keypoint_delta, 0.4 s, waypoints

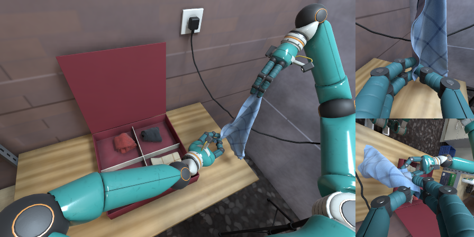R 276 327 413, -46 75 -48, -52 -66 -53, 0, tips 0 -4 146, 12 4 147, -12 3 148. L 187 515 355, 64 28 71, 72 8 -69, 0, tips 0 6 146, 12 -6 147, -12 -2 147. Base. Camera 1447, 6 75 65, 100 -8 0

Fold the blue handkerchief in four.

R517500517493500506492500508t500512494i500490495m500490495 L494452516487546487489544488t500487493i500511495m500509496 B500500500
